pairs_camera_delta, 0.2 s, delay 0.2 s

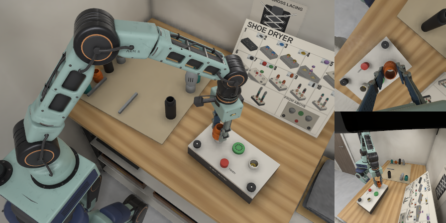R 176 64 975, 3 59 80, -33 -75 57, 41. Base. Camera 1746, -4 -59 -81

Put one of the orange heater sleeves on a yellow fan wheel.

position x=+4 y=+4 z=+3 rotation rx=+0.1 ry=+0.1 rz=-0.7 grip=-11 | base forward=+0 left=+0 turn_left=+0.0
